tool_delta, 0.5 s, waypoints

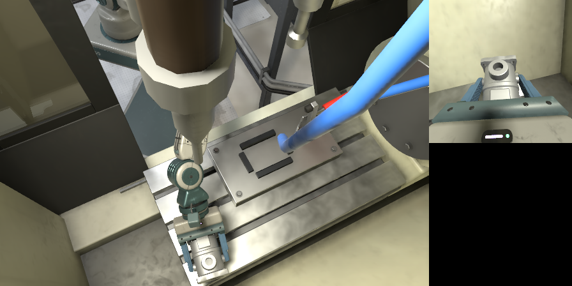R -15 889 99, 23 57 -79, -96 1 -28, 78. Camera 943, 0 91 42, 100 0 0

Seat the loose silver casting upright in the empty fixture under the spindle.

R540453421534500476490
